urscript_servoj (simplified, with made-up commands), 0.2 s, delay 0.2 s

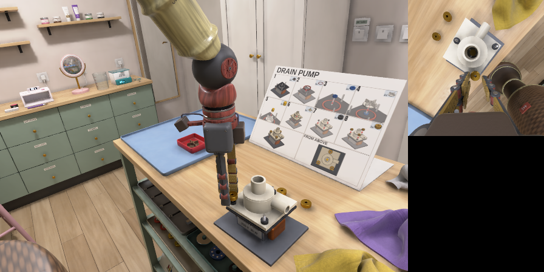R joints 2 8 34 102 0 35 49, 524 -18 102, 1 0 -100, -78 -63 -1, 32. Torso joints 255. Camera 209 -385 466, 54 73 -42, 77 -63 -11
servoj([0.0372, 0.1428, 0.5991, 1.7819, 0.0010, 0.6035, 0.8529])
rq_move(194)
set_torso([0.255])

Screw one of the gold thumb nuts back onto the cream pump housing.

servoj([0.0555, 0.1377, 0.6029, 1.7848, 0.0030, 0.6053, -0.1546])
